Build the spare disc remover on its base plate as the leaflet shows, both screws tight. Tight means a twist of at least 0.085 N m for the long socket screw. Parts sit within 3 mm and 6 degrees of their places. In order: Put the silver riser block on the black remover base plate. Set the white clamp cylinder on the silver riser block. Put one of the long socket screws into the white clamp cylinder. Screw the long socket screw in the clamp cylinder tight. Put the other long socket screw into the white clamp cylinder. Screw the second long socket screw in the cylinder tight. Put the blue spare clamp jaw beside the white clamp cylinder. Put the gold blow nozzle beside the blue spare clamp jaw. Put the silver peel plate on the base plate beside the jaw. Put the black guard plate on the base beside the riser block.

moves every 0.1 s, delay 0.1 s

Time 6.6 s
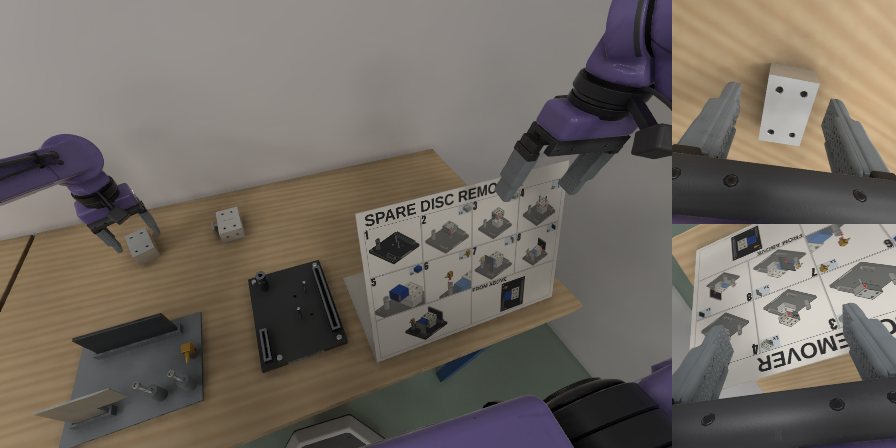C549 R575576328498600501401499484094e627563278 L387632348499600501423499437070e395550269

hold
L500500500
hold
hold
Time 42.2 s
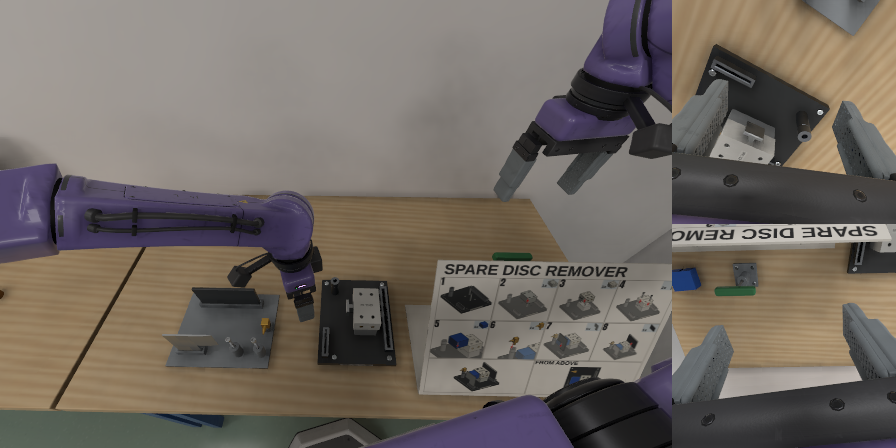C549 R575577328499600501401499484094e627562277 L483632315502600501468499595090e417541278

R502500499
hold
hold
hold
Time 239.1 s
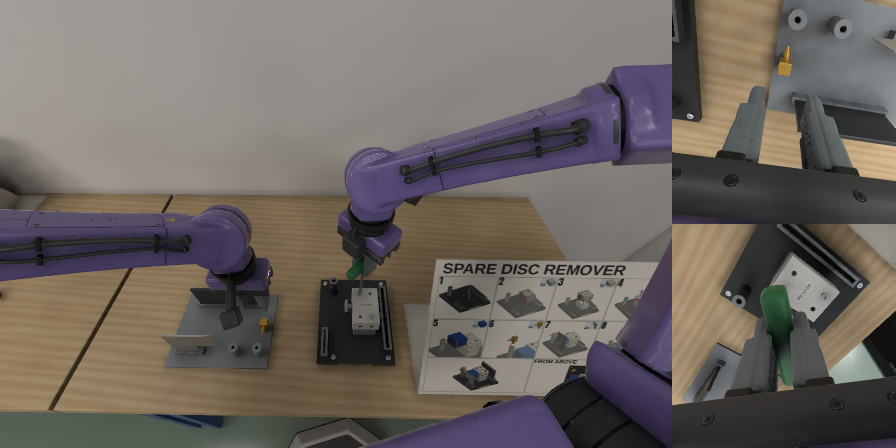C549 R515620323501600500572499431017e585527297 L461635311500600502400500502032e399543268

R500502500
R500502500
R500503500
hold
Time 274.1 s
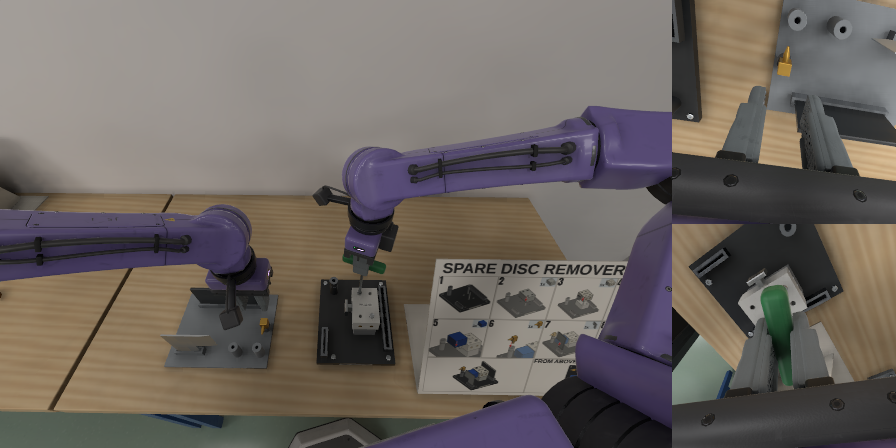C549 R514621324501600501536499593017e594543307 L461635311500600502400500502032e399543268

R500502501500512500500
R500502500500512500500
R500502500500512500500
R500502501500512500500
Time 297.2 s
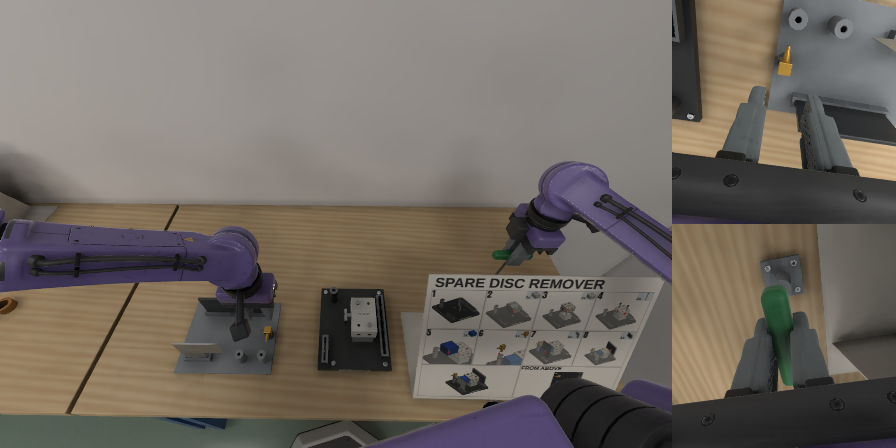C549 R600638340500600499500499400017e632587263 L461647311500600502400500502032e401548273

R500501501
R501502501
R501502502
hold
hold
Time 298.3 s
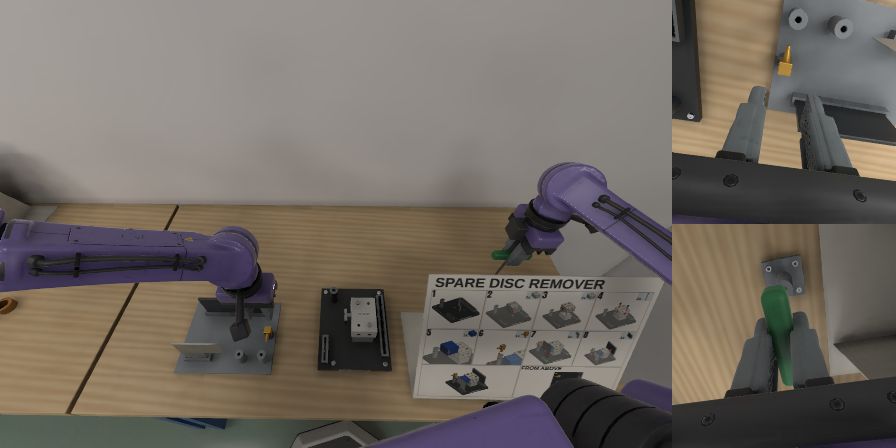C549 R601639340500600499500499400017e632587263 L461647311500600502400500502032e401548273

R500501500
R500502500
R500502500
R500502500
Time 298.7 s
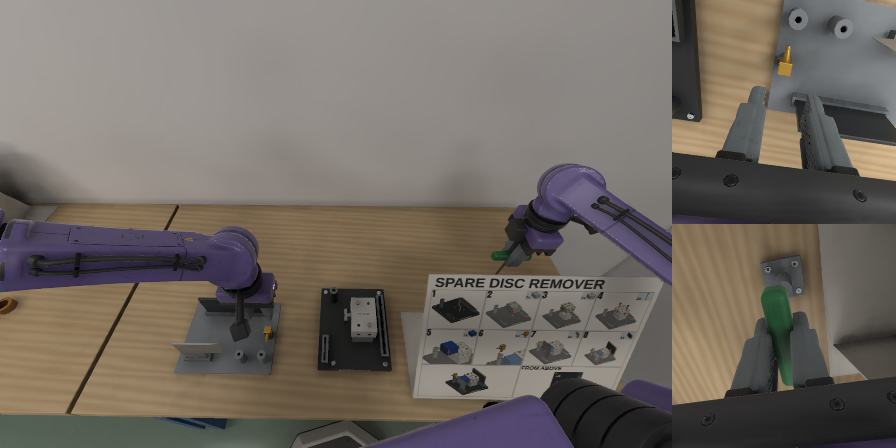C549 R601640340500600499500499400017e632587263 L461647311500600502400500502032e401548273

R500502500
hold
R500502500
R500502500
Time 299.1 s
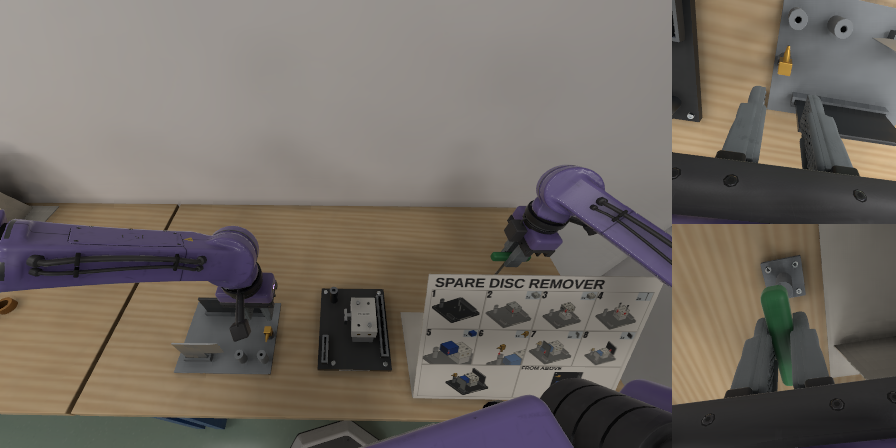C549 R601641341500600499500499400017e632587263 L461647311500600502400500502032e401548273

R500503500
R500505500
R501506500
R501506500
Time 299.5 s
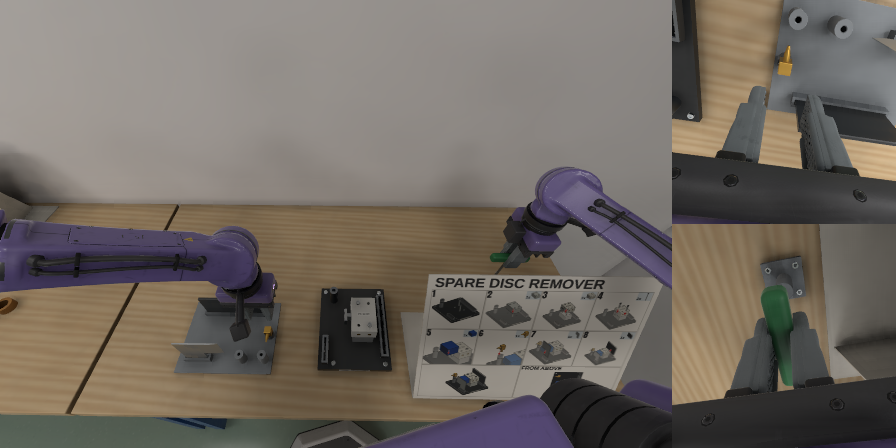C549 R601642341500600499500499400017e632587263 L461647311500600502400500502032e401548273

R500506500
R500506499
R499506499
R499506499
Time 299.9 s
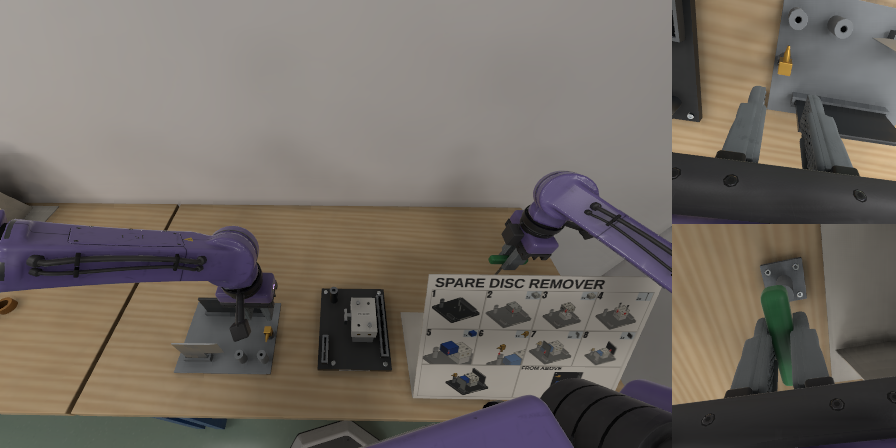C549 R601644341500600499500499400017e632588263 L461647311500600502400500502032e401548273

R499506500
R500506500
R500507500
R500507500
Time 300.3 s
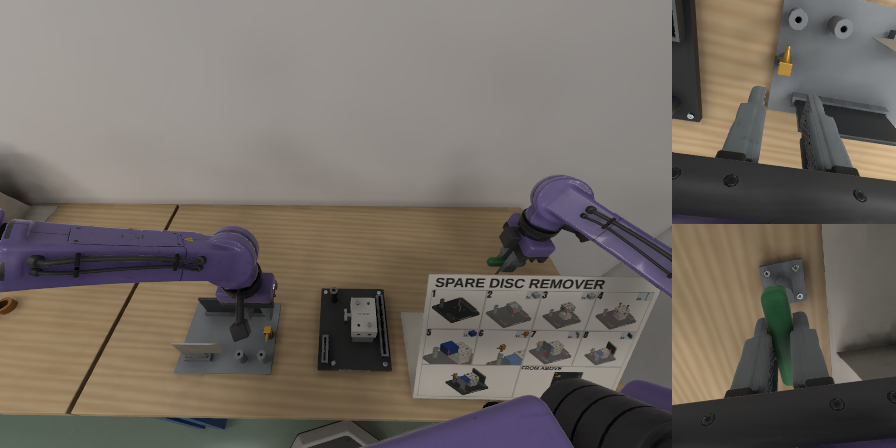C549 R601647341500600499500499400017e632588263 L461647311500600502400500502032e401548273

R499507499
R500507499
R500507499
R500507499
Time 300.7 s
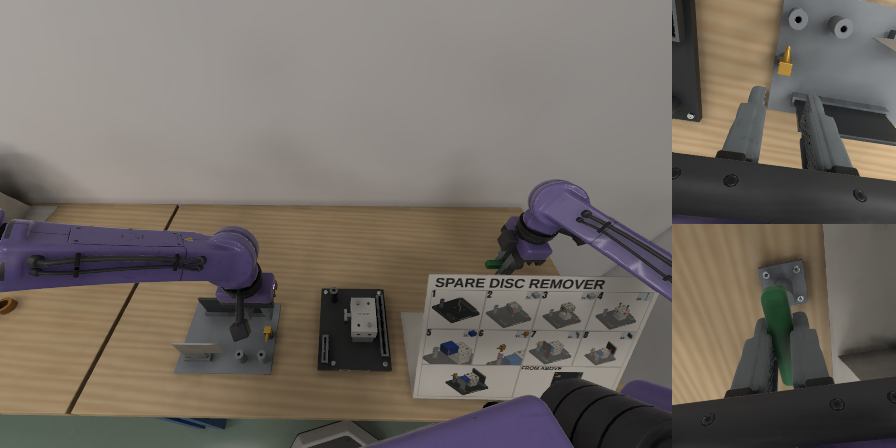C549 R601649340500600499500499400017e632588263 L461647311500600502400500502032e401548273

R500507499
R500506500
R500505500
R500503500
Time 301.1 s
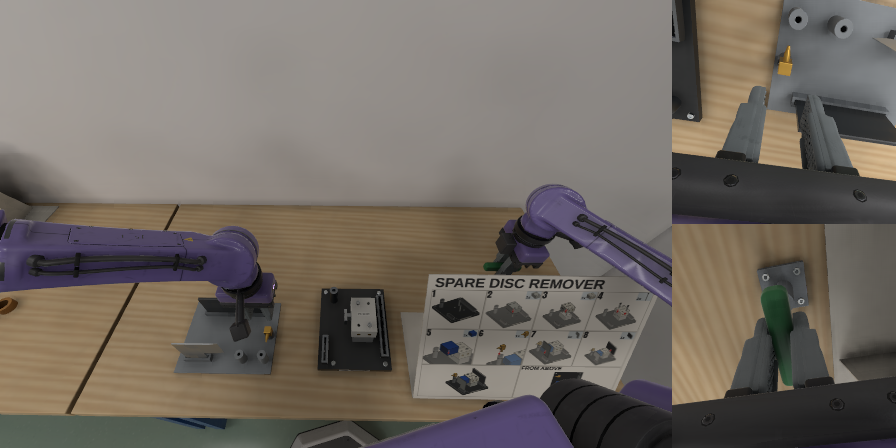C549 R601651341500600499500499400017e632588263 L461647311500600502400500502032e401548273

R499502500
hold
R500501499
R501501499
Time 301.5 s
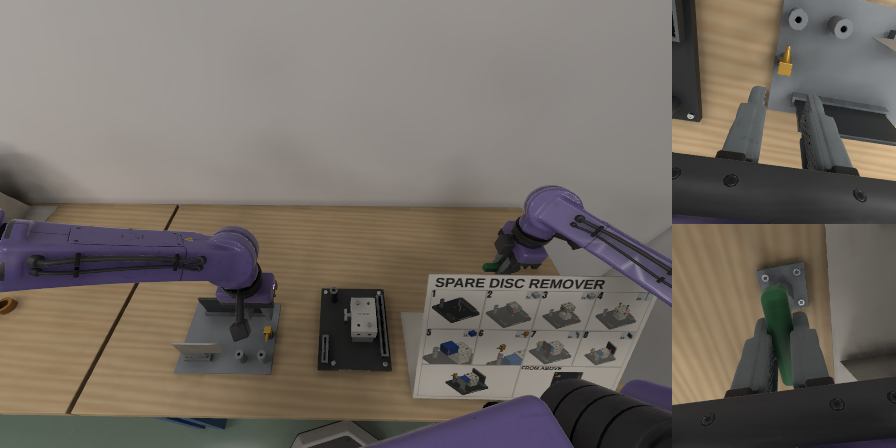C549 R601652341500600499500499400017e632588264 L461647311500600502400500502032e401548273

R501502499
hold
R500503500
R500504500
R500500500
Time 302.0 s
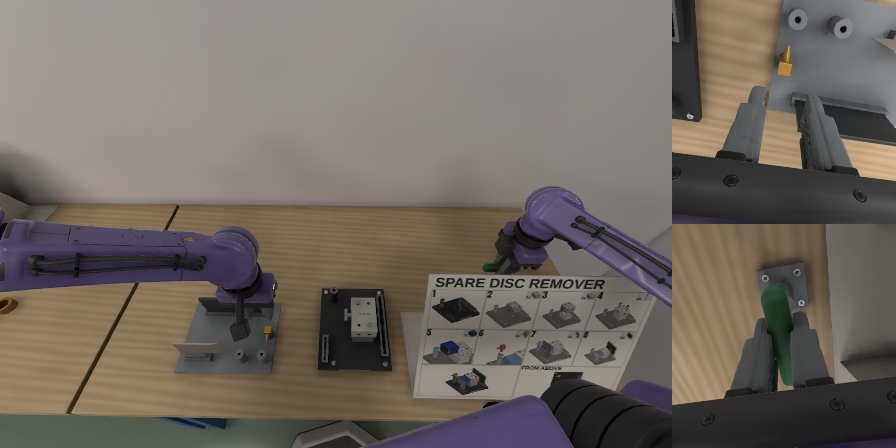C549 R601652341500600499500499400017e632588264 L461647311500600502400500502032e401548273

hold
hold
hold
hold
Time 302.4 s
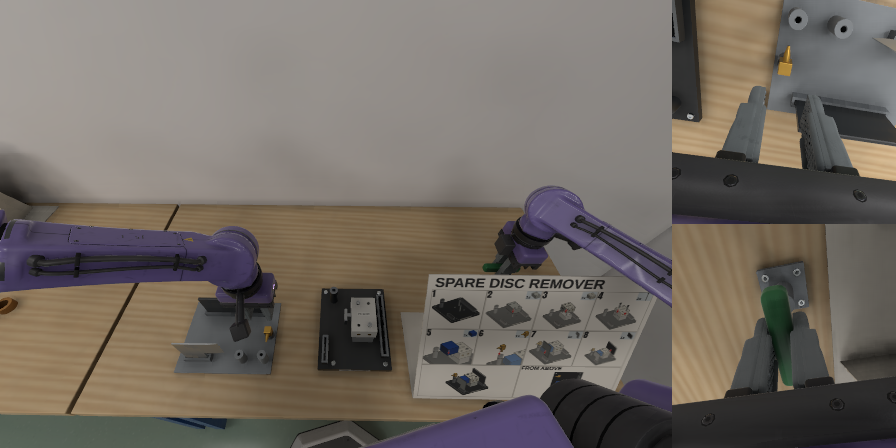C549 R601652340500600499500499400017e632588263 L461647311500600502400500502032e401548273

hold
R500500500500500500528
hold
hold
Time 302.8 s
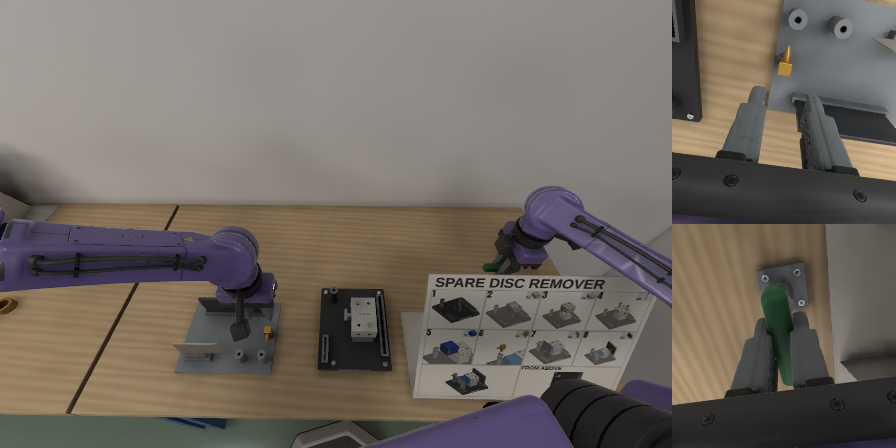C549 R601652341500600499500499400018e632588263 L461647311500600502400500502032e401548273

hold
hold
hold
R500497499
R500494499
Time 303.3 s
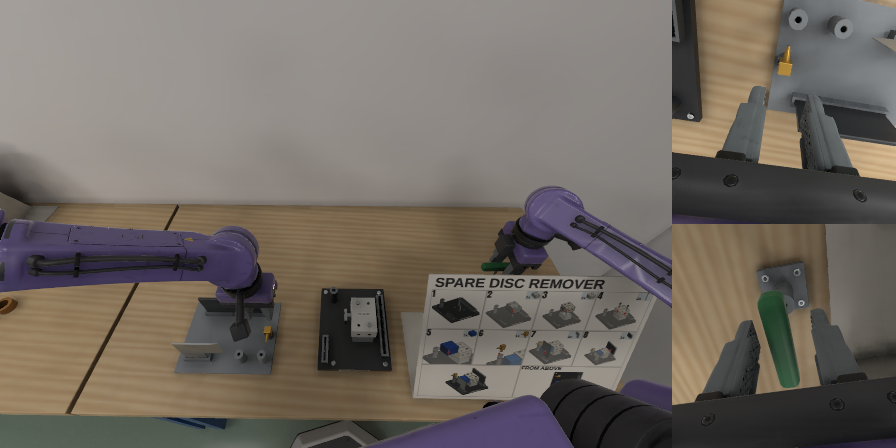C549 R601652341500600499500499400045e632588263 L461647311500600502400500502032e401548273

R500488499
R500483500
R500478500
R502476501500501499535
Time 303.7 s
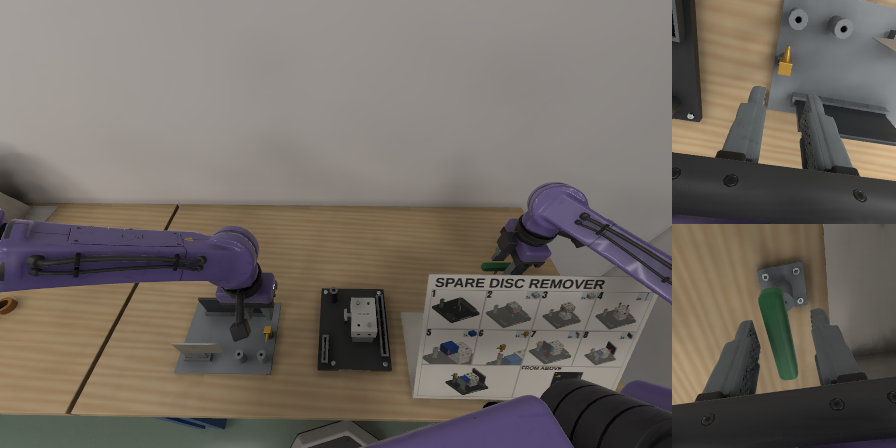C549 R601648340500600499500499400045e632588263 L461647311500600502400500502032e401548273

R508479502499507498500
R516485503498514497500
R522491504498519496500
R524495504498522496500
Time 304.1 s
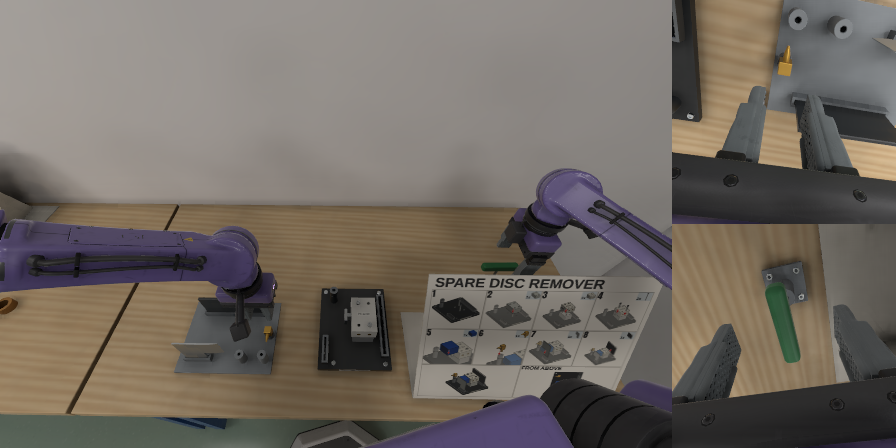C549 R604641341502600498491498400080e632587264 L461647311500600502400500502032e401548273

R525496504498522495500
R526496503498523495500
R526496503498522495500
R526495503498523495500
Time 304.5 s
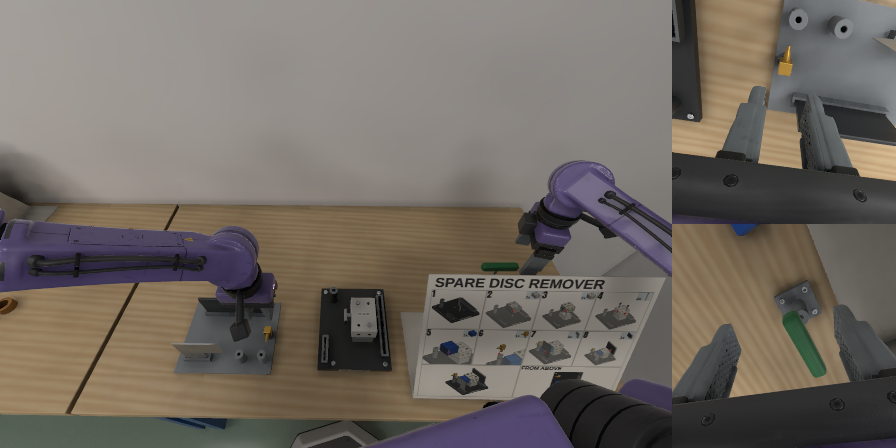C549 R612640342506600495465497406080e632585265 L461647311500600502400500502032e401548273

R526495503498523495500
R527496502498523495500
R526498502498522495500
R525500502497522496500
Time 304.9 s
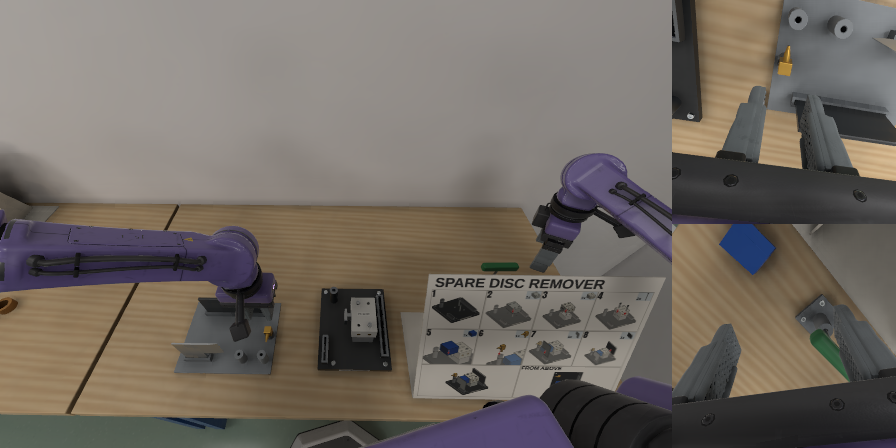C549 R621639343510599490441498419080e631584267 L461647311500600502400500502032e401548273

R522504501496522496500
R520509500496522497500
R517514499495522497500
R515516498495523497500
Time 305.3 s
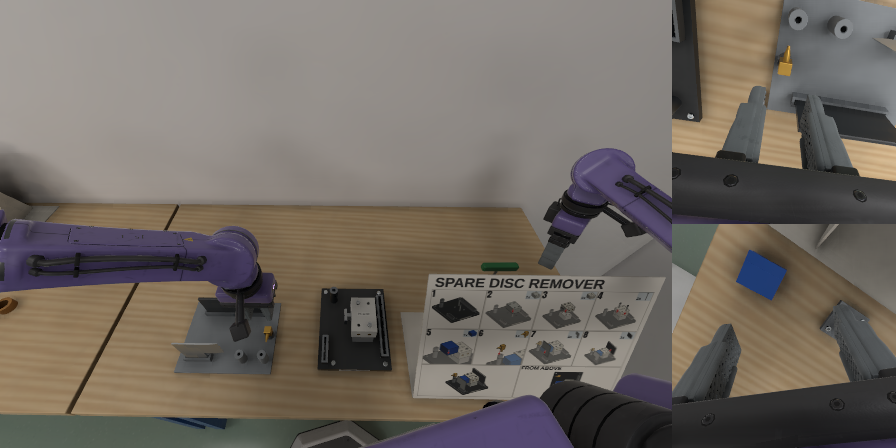C549 R629640343510598483422498437080e631582270 L461647311500600502400500502032e401548273

R514516498495523497500
R514515498495522497500
R514515497495522498500
R515514497495522497500
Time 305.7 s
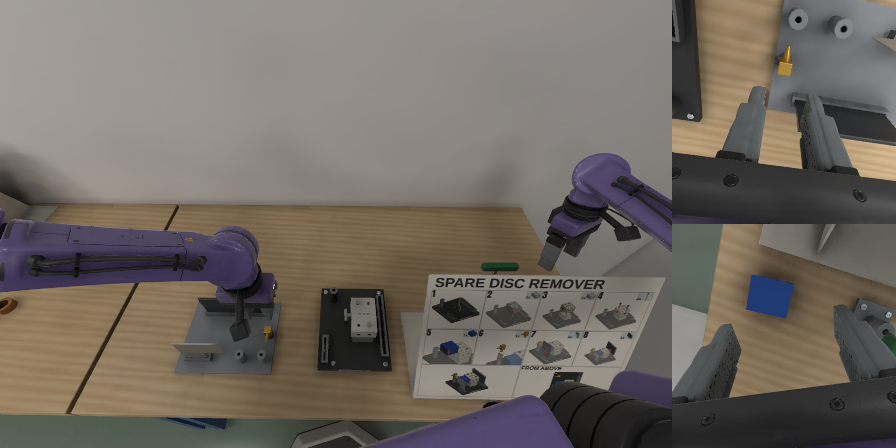C549 R633645343508597476409497458080e630580274 L461647311500600502400500502032e401548273

R515514497495522497500
R514515497496521497500
R510519497497516498500
R506522496498511499500
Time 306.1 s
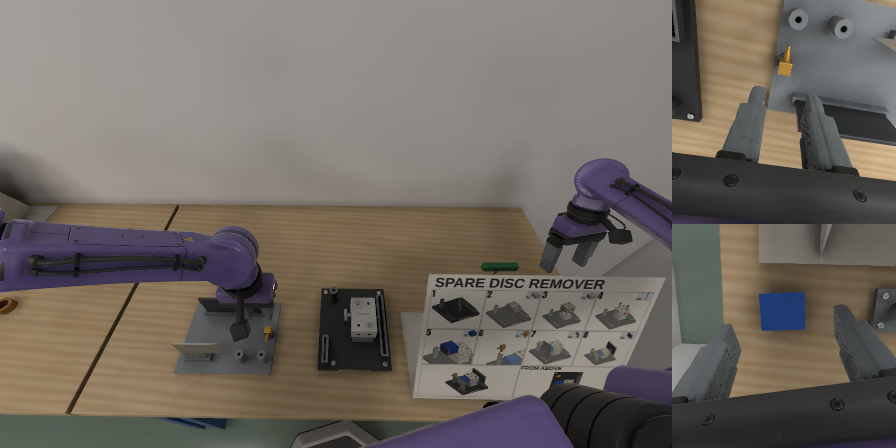C549 R638651342503595468401498485080e627579280 L461647311500600502400500502032e401548273

R502522497
R500520496
R500516497
R500512497
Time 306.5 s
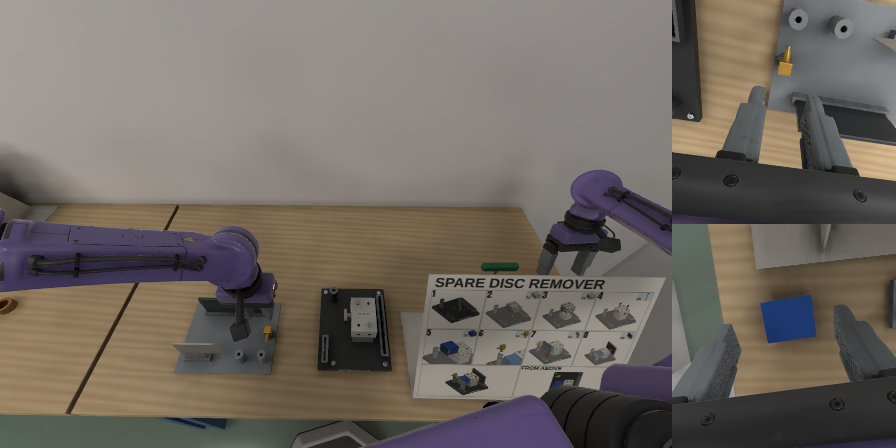C549 R639658341501594466400499492080e627579282 L461647311500600502400500502032e401548273

hold
hold
hold
hold
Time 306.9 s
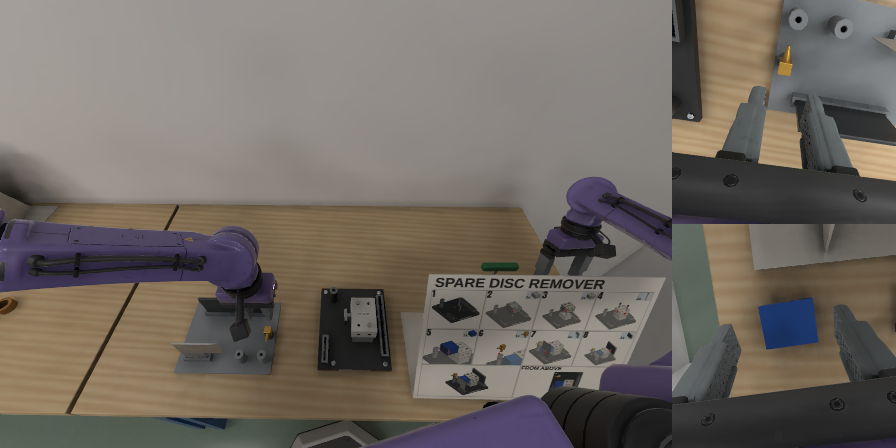C549 R639660340502594466400499492080e627579282 L461647311500600502400500502032e401548273

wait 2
R500500500e499494502 Le500500500
Re498492504
Re497487505 Le500499500
Re496486506
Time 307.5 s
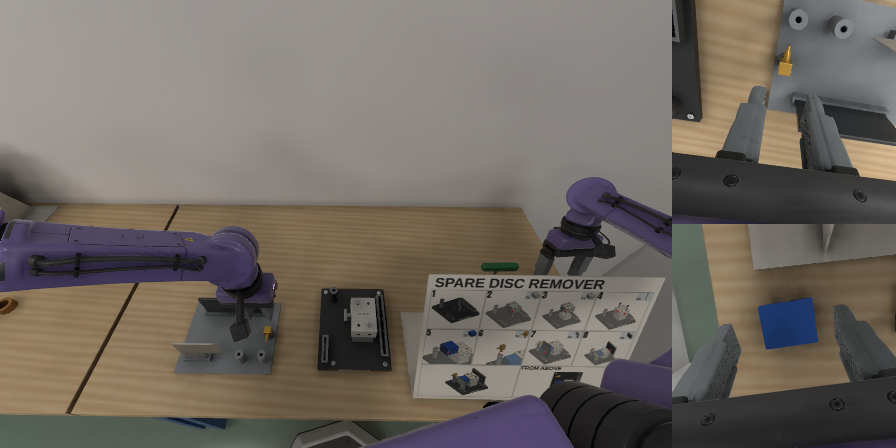C549 R639661340501594466400499492080e626578282 L461647311500600502400500502032e401548273

Re495483507
Re493479511
Re489473515
Re486471518
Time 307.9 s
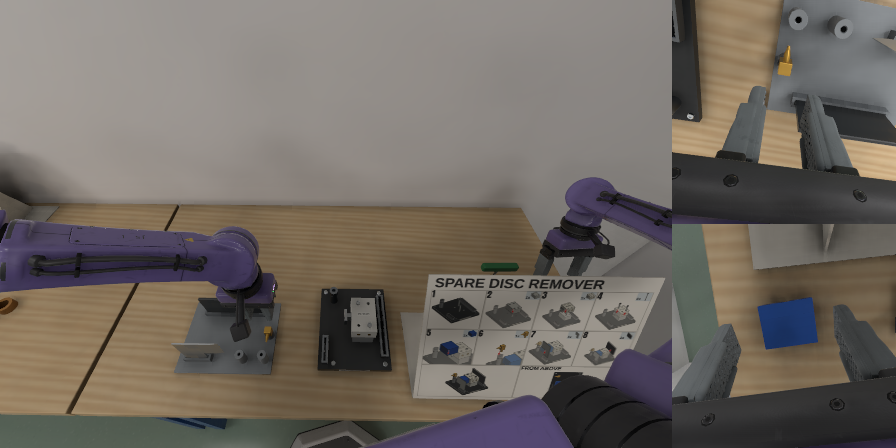C549 R639661340501594466400499492080e624570286 L461647311500600502400500502032e401548273

Re482470521
Re479472523
Re475474526
Re475478524
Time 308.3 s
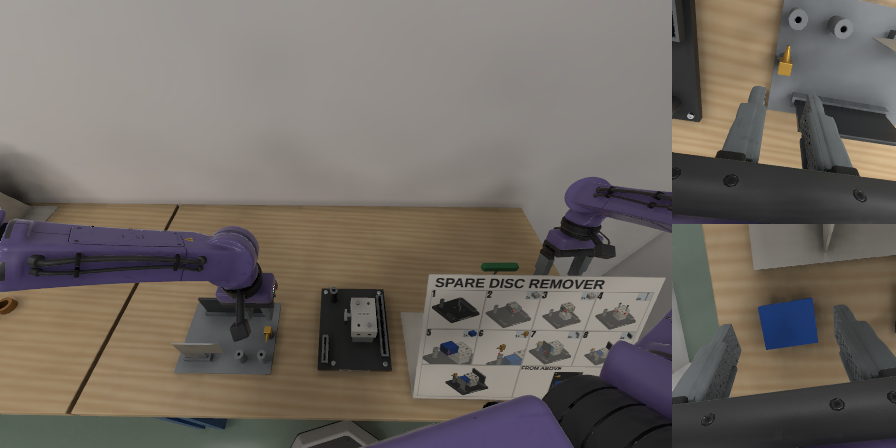C549 R639661340502594466400499492080e617561294 L461647311500600502400500502032e401548273

hold
hold
hold
hold
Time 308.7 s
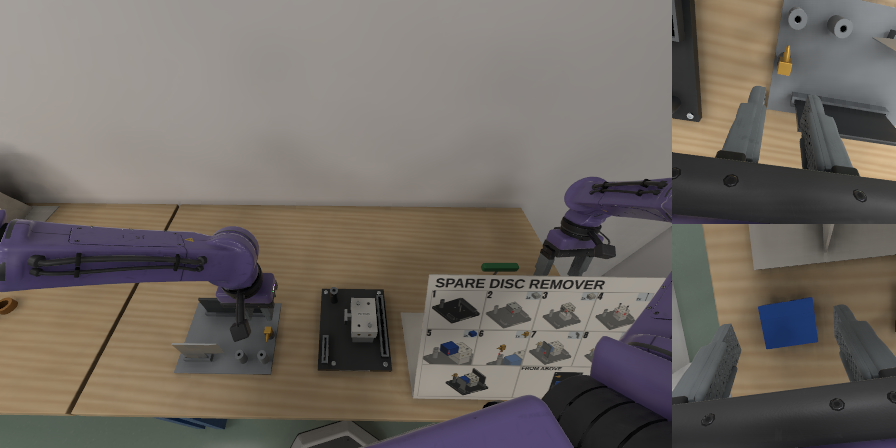C549 R639661340502594466400499492080e613557298 L461648311500600502400500502032e401548273

R501502500500500500494
R500504500
R500507500
R500510501
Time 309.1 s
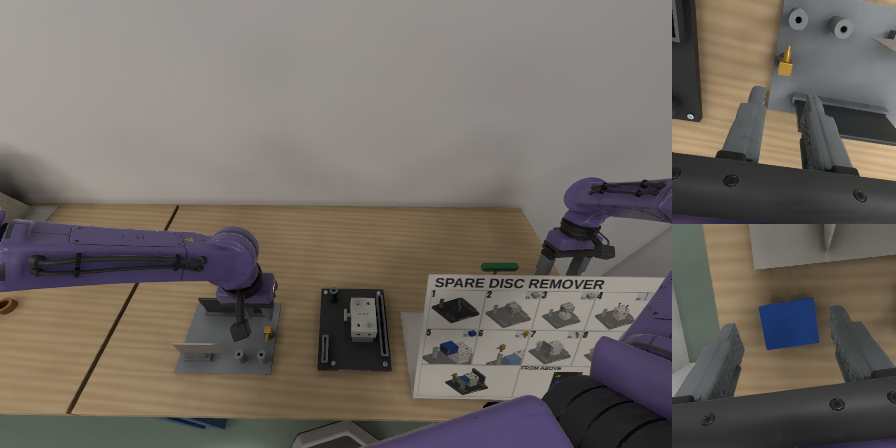C549 R639662340502594466400499492074e613558298 L461648311500600502400500502032e401548273

R500514501
R500517501
R499518500
R500518500
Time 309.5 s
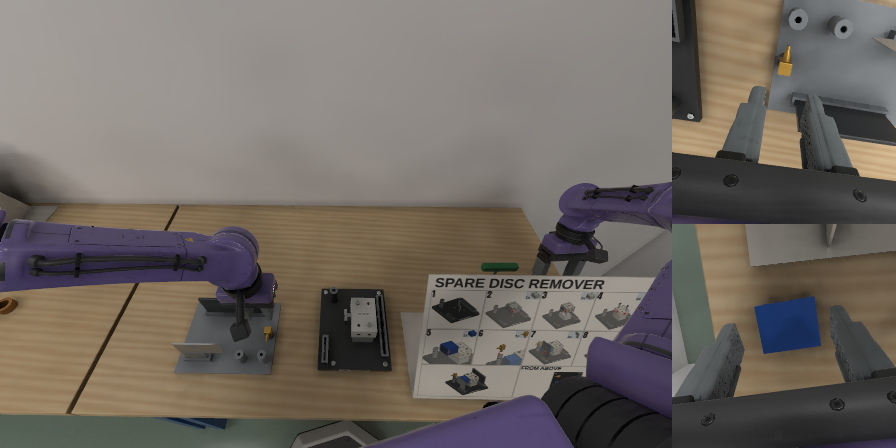C549 R639667341502594466400499492074e612562300 L461647311500600502400500502032e401548273

R499518499
R499518499501501500500
R500516499
R500513500
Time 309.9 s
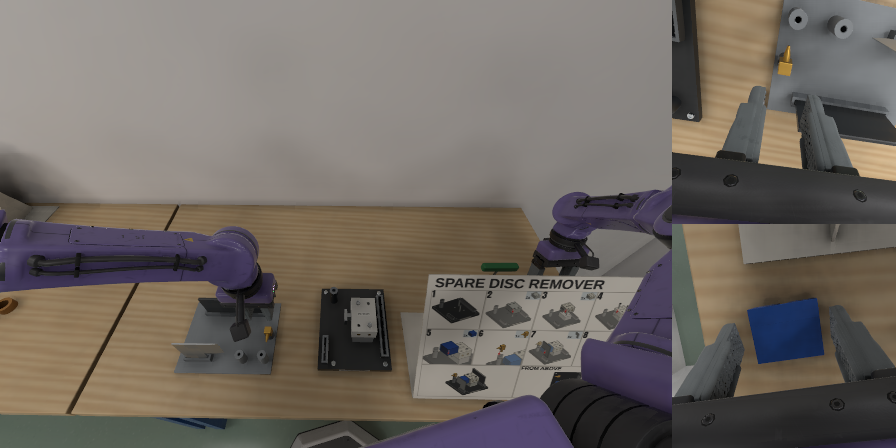C549 R639672340501594466400499492074e612565301 L461647311500600502400500502032e401548273

R500510499
R499507500
hold
hold
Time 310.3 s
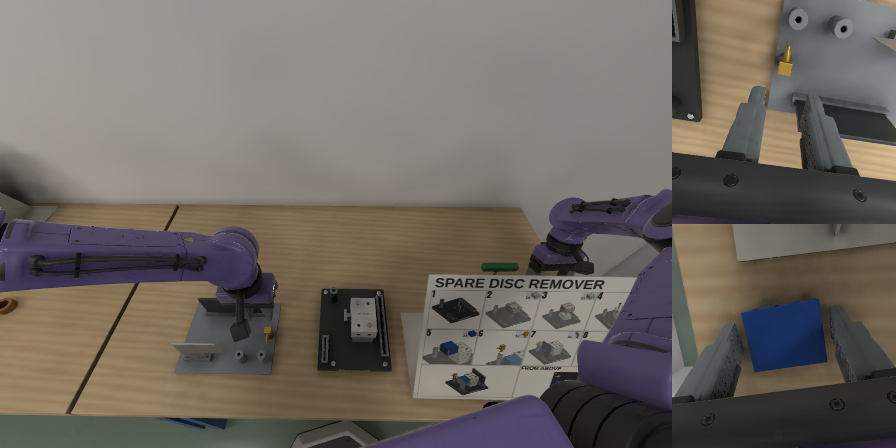C549 R639676340501594467400499493074e612568302 L461647311500600502400500502032e401548273

hold
R500500499500500500460
R500500499500500500460
R500500499500500500460
R500500500500500500490
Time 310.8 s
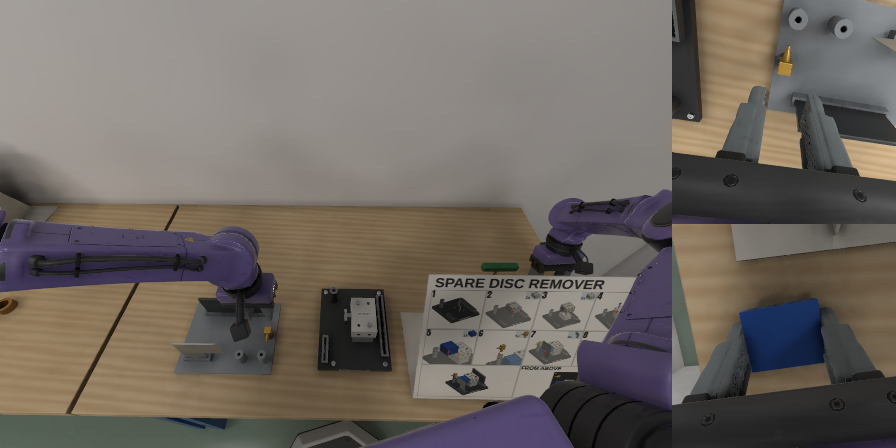C549 R639676340501594467400499493057e612568302 L461647311500600502400500502032e401548273

R500500500500500500490
R500500500500500500490
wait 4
R500498500 L499500500
R500495500 L498500500
R500489501 L496500500
R499484501 L494500499
R499477501 L492500499
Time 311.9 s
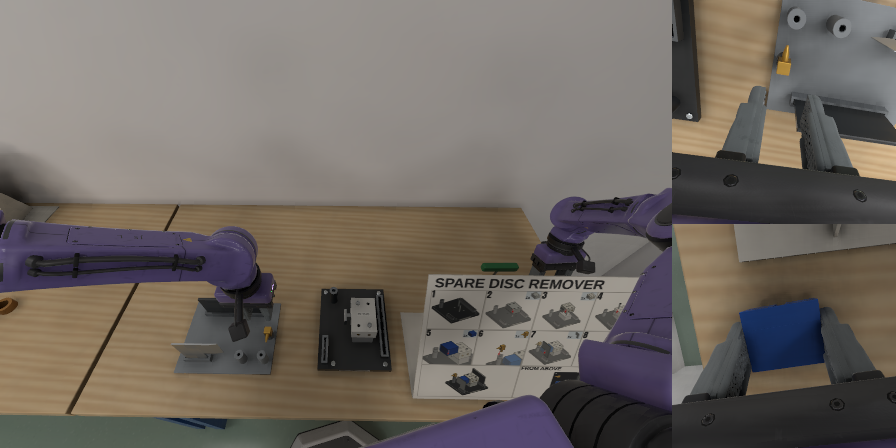C549 R639673340501594467400499493057e612566302 L460648311500600502400500502032e400548272

R499472501 L490500500
R499465501 L488500501
R498460502 L487500500
R499455502 L486500499
